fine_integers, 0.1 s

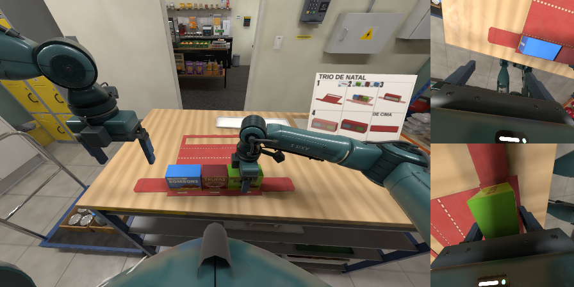R 404 -95 32, 0 0 -100, -100 -1 0, 70. L 355 218 191, 0 0 -100, 0 -100 0, 110. Base. Head 0 41. Camera 113 0 452, 75 0 -66, 0 -100 0
40403,-9459,3205,22278,-22132,34,6978,35474,21781,19108,31409,2,0,11000,0,0,0,-7,7212

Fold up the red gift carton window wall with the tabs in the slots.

40402,-9459,4205,22279,-22133,37,6978,35473,21783,19107,31409,3,0,11000,2,-14,0,-9,7212
